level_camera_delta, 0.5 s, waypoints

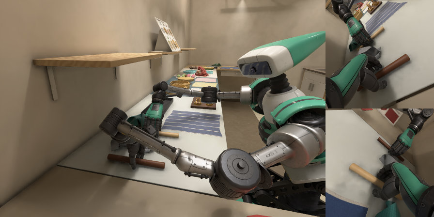R -25 389 773, 0 100 0, -25 0 -97, 44, tips 15 18 125, 21 76 125, 4 76 125, -12 77 122, -28 78 109. L -93 391 551, 0 100 0, -26 0 -97, 44, tips 15 -17 125, 21 -77 125, 4 -76 125, -13 -76 122, -27 -78 109. Base. Camera 406, 0 33 94, 100 0 0

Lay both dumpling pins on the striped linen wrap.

R500500499500500500476t500512500i500487500m500487500r500487500l500486500 L500500500500500500476t500487500i500511500m500513500r500513500l500512500 B500500500
